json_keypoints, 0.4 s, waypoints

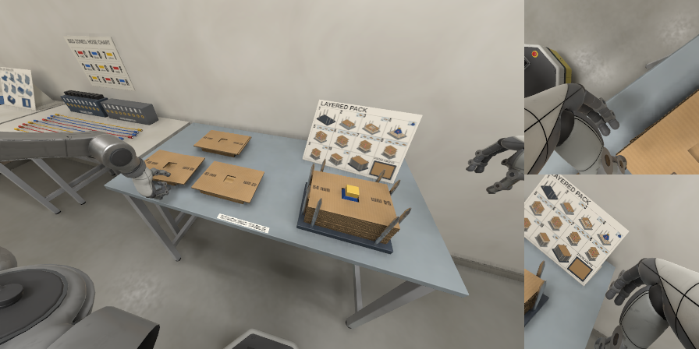R 581 -433 264, 8 1 -100, 99 -8 8, 56, tips 13 15 134, 26 87 135, 7 87 135, -11 43 71. L 514 501 89, 82 -6 -58, 58 -4 82, 38, tips 14 -24 134, 26 -77 135, 6 -77 135, -11 -44 71. Base. Head 14 41. Camera 135 21 556, 73 19 -66, 25 -97 0
{"right": {"points": [570.9, -434.3, 383.5, 543.0, -429.8, 260.8, 618.5, -436.1, 266.9], "thumb": [12.7, 14.6, 133.8], "index": [25.7, 86.8, 135.4], "middle": [7.0, 86.9, 135.2], "ring": [-10.7, 43.4, 70.8]}, "left": {"points": [416.4, 507.7, 158.5, 530.8, 499.9, 112.9, 497.7, 501.9, 65.9], "thumb": [14.2, -23.7, 134.0], "index": [25.6, -77.5, 135.3], "middle": [6.4, -77.4, 135.4], "ring": [-10.6, -43.6, 71.1]}, "base": [0.0, 0.0, 0.000], "head": [0.250, 0.721]}

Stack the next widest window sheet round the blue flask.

{"right": {"points": [571.0, -433.7, 383.7, 542.9, -429.4, 261.0, 618.7, -435.7, 267.1], "thumb": [13.0, 14.8, 133.8], "index": [25.7, 86.8, 135.6], "middle": [6.9, 86.3, 135.3], "ring": [-10.7, 43.4, 70.5]}, "left": {"points": [429.5, 647.3, 155.0, 544.0, 639.7, 109.8, 511.2, 641.9, 62.7], "thumb": [14.0, -23.3, 133.7], "index": [25.3, -77.1, 135.0], "middle": [6.4, -77.4, 135.3], "ring": [-10.6, -43.6, 71.2]}, "head": [0.248, 0.722]}
